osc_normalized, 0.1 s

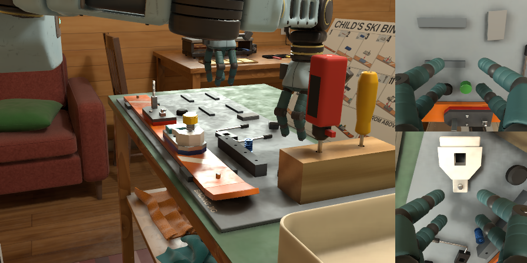R 553 -269 893, 0 0 -100, -90 -44 0, 38, tips 19 -27 131, 19 27 131, -19 27 131, -19 -27 131. L 534 99 930, 0 0 -100, 0 -100 0, 39, tips 19 28 131, 19 -28 131, -19 -28 131, -19 28 131. Base. Camera 89 -955 1140, 32 90 -30, 94 -34 0

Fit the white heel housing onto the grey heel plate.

[0.000, 0.000, -0.050, 0.000, -0.001, -0.014, 0.31, 0.000, 0.000, 0.000, 0.000, 0.000, 0.000, 0.000, 0.000, 0.000, 0.000, 0.000, 0.000, 0.000, 0.000, 0.000, 0.000, 0.000, 0.000, 0.28, 0.000, 0.000, 0.000, 0.000, 0.000, 0.000, 0.000, 0.000, 0.000, 0.000, 0.000, 0.000, 0.000, 0.000, 0.000]
